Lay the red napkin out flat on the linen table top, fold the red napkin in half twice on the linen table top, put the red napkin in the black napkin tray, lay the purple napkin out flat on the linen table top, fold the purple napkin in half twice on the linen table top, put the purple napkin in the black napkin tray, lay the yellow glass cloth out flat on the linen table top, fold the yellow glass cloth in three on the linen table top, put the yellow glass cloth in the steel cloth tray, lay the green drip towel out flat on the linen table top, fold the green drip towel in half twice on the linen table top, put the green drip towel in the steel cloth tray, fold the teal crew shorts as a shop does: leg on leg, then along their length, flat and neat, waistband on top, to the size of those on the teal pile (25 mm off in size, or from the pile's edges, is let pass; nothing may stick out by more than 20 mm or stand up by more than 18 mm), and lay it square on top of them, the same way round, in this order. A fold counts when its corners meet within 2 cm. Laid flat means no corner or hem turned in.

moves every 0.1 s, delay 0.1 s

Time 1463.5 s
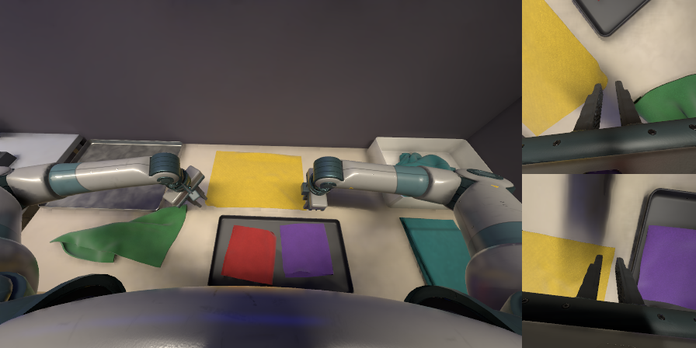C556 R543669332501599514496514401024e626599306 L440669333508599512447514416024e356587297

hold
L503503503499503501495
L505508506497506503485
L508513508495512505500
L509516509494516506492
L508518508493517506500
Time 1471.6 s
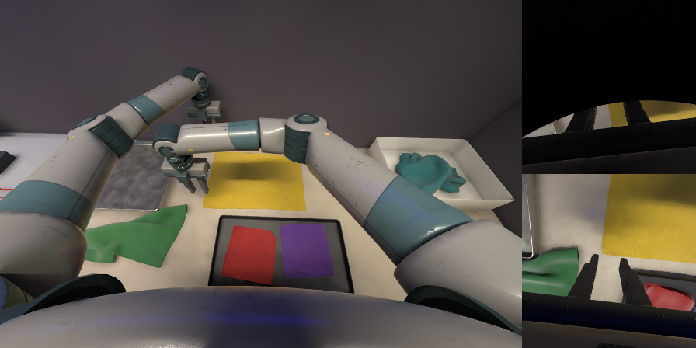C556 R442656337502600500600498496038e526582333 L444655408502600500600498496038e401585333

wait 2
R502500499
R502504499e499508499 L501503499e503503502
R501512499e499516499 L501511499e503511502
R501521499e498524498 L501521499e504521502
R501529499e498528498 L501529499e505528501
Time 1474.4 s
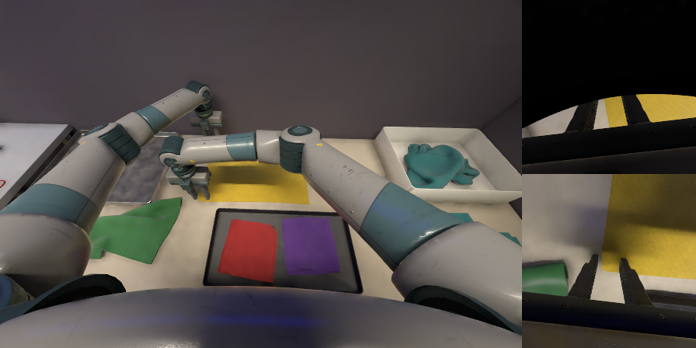C556 R441667337502600500600498496039e523589330 L443667409502600500600498496038e404590333

R499503499 L498502498
R498503499500500501487 L497502498500499501493
R497503499 L496502498
R497503499500500501493 L496502499500500501495
R497503499 L496503499
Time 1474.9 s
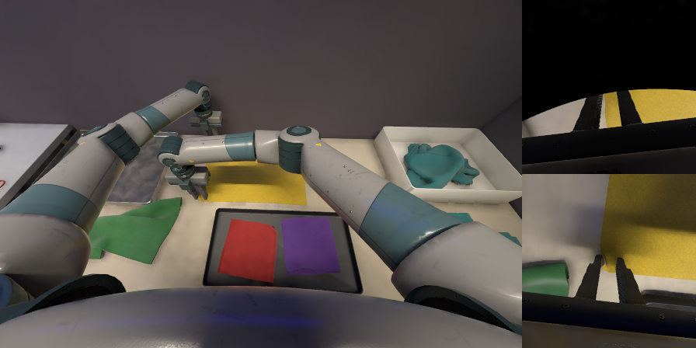C556 R440667337502600500600498497020e522588330 L442667409502600500600498497022e403590333

R497503499500500501495 L496503499500500501493
R497503499 L496503499
R497503499500500500495 L496502498500500500493
R497503499 L496502498
R497503499500500501495 L496503498
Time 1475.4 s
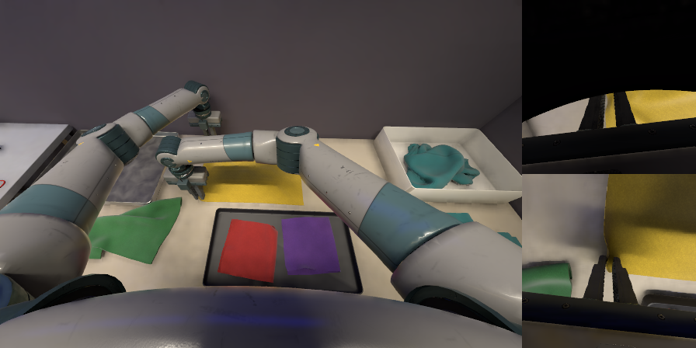C556 R438667338502600500600498496013e521588330 L441667409502600500600498497015e402590333

R497503499500500501500 L496503499
R498503499 L495502499500500501493
R497504499 L495503499
R496504499 L494503499500500501493
L495503499500500501493
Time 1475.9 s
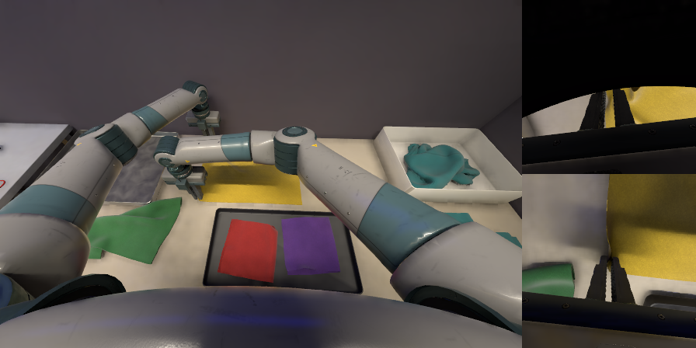C556 R437667338502600500600498496009e519588329 L440667409502600500600498496014e401590332

R498503498 L496502499500500501494
L497503499
R500504499
hold
hold
L499498499500499500515
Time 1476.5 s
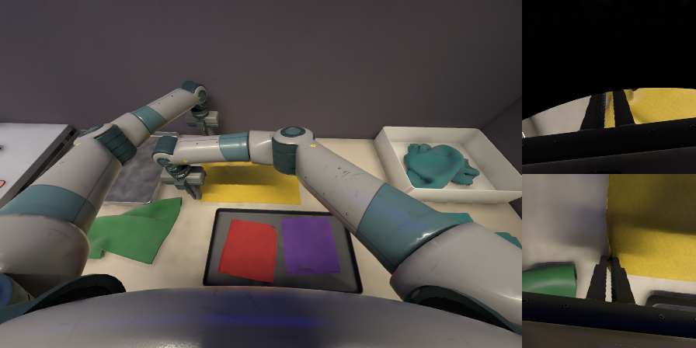C556 R436667338502600500600498496009e518588329 L439667409501600500600499496013e401590332

L499493499500499500533
L500487498
L499482498
R501504498 L499484497
hold
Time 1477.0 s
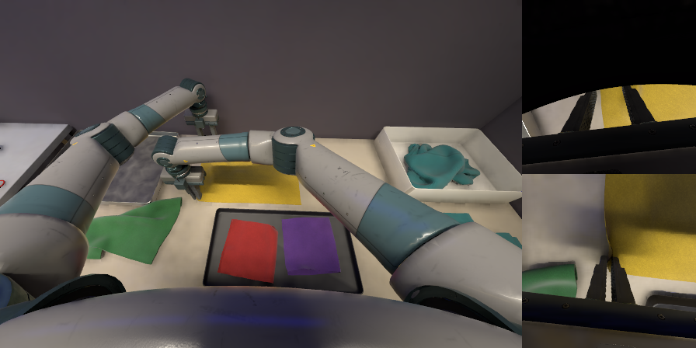C556 R436667338502600500600498496009e519588328 L438664408502600500600499497046e400588332

hold
hold
hold
L501507497500500501503
L502514495
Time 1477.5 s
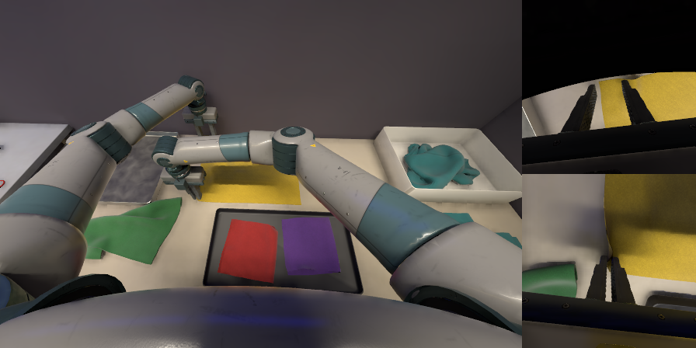C556 R436667338502600500600498496009e519588329 L438662408502600500600498497046e399588331

L502518495
L502514497
L501508498
hold
hold
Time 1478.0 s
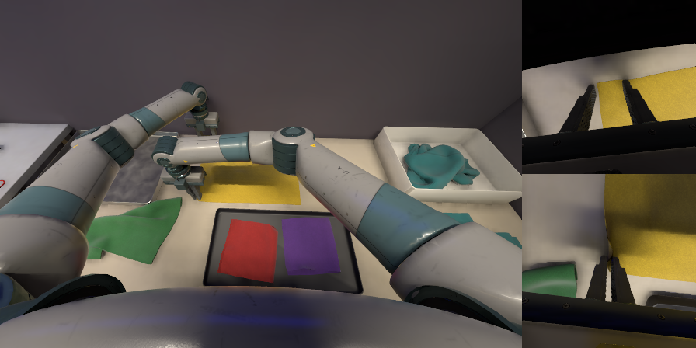C556 R436667338502600500600498496009e519588329 L438667407501600500600499497049e400590331

L501503499499500500494
L502502499499500500488
L503502498500500501500
L503502498500500501492
L504502498
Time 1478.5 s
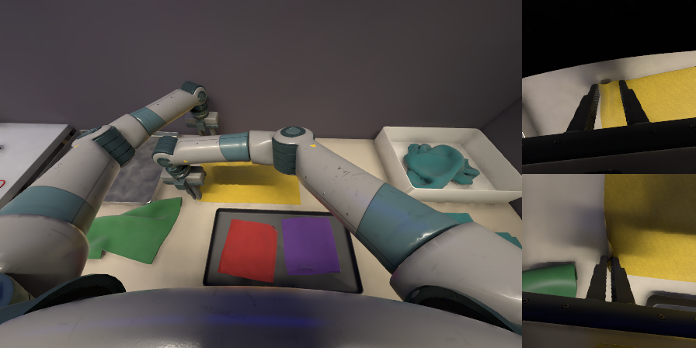C556 R436667338502600500600498496009e519588329 L439667407501600500600499497030e400590331

L504502498500500501495
L506502498
L506502498500500501494
L506502498
L505502498500500500495e505498503
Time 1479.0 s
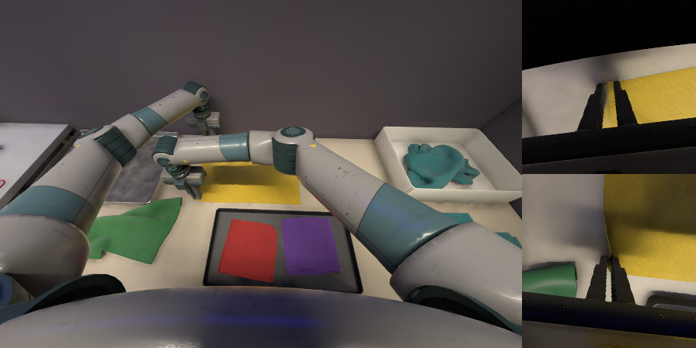C556 R436667338502600500600498496009e519588329 L441667407501600500600499497018e401590332

L505502498
L505503498500500500496
L506502498
L506502498
L506502498
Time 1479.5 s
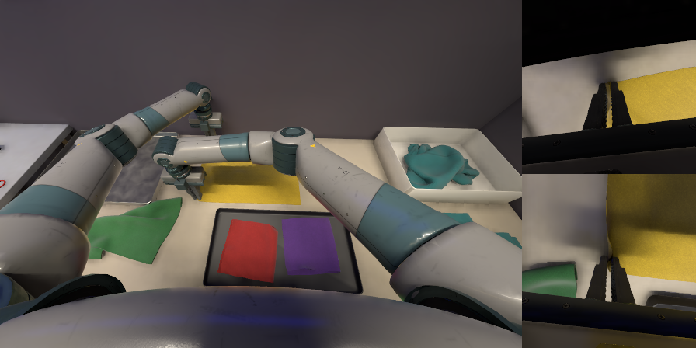C556 R436667338502600500600498496009e519588329 L442667407501600500600499497008e402590332

L506503498
hold
L504502498
hold
L502503498
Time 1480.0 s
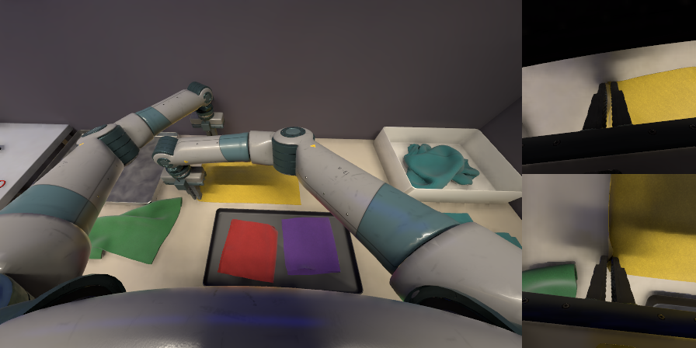C556 R436667338502600500600498496009e519588329 L444667407501600500600499497008e403590332

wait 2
R501499498500502501500 L502499498500503500500
R502494498500504501500 L503493498500505501500
R505484499500506502500 L505484498500506502500
R509473499500507503495 L508474499500506503495
R516464499500505504500e527491514 L514464499500504504500
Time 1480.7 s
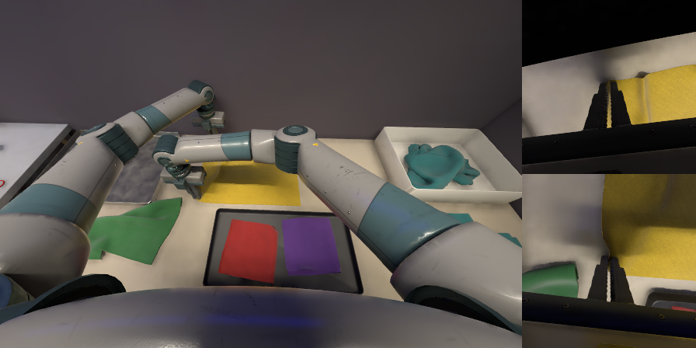C556 R437665337501600500600499492005e521588329 L445665406500600500600500492007e403589332

R522461498500502506500 L521460498500502505500
R529461499500500507500 L526460498500500507500
R533464499501499509500 L530463498501499509500
R537468498501498511500 L533468498501499511500e536480516
R540474497501498512500 L536473497501498513500
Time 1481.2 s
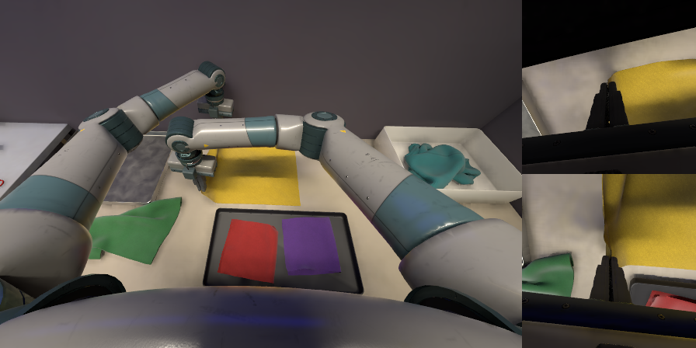C556 R447649337491600501599509490003e536583336 L454649406491600501599509490003e408582337

R543479497500498513500 L538478497501498514500
R545485497500498513500 L540485497501498514500
R546494498500498513500e574517493 L541493498502498514500
R545502498501498513500 L541502497502498513500
R544512498501498512500 L540510498502499513500
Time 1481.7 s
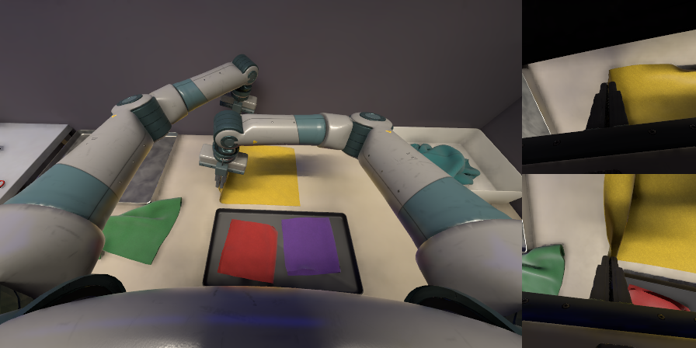C556 R464643337472596502596528493003e564585338 L469643406472596502596528493003e427576342

R542518497501498512500 L538517498501499512500
R540524498501498511500 L536523497501499511500
R538527498500499510500 L534526498501498510500
R532525498500499508500 L528524498502499508500
R524520498500499506500 L521519498502499506500
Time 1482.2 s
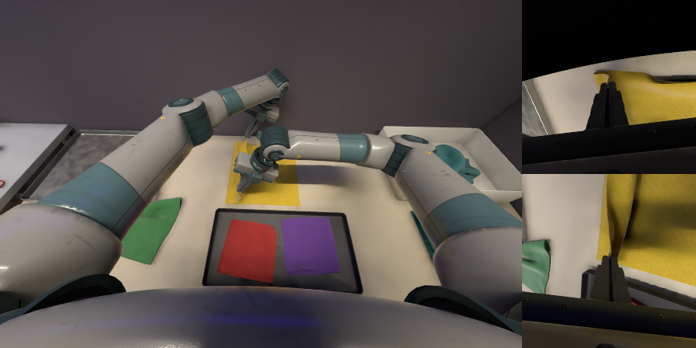C556 R481651336457590502590543495003e591594329 L484651406457590501590543496003e454578342

R514512499 L511512498501500504500
L504506498
hold
hold
hold
